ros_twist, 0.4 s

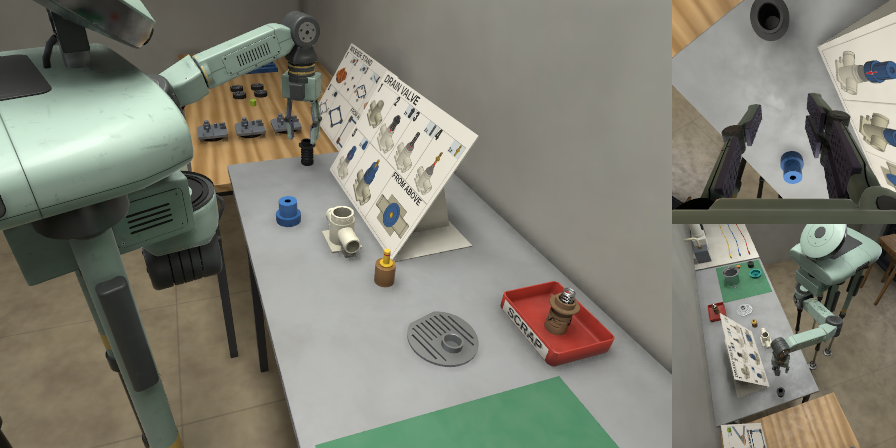R 664 304 135, -1 -1 -100, 64 -77 0, 49. Base. Camera 58 -619 611, 51 65 -56, 80 -60 2

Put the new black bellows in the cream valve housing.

twist: {linear: {x: 0.124, y: 0.146, z: -0.024}, angular: {x: 0.00, y: 0.00, z: 0.00}}
gripper: {position: 0.049}
cmd_vel: {linear: {x: 0.000, y: 0.000}, angular: {z: 0.000}}
